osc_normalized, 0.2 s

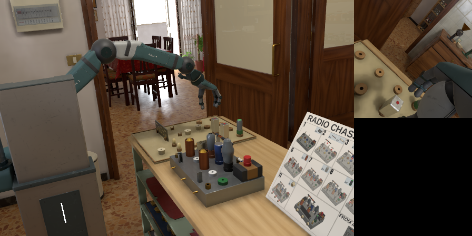R 91 -713 976, 0 1 -100, 2 -100 -1, 50, tips 15 14 125, 21 79 126, 4 79 125. Base. Camera -1238 -58 1422, 89 -33 -32, -37 -93 -8

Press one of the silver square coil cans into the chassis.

[0.005, -0.110, -0.142, 0.005, 0.000, 0.002, -0.04, 0.000, 0.000, 0.000, 0.000, 0.000, 0.000, 0.000, 0.000, 0.000, 0.000, 0.000, 0.000]
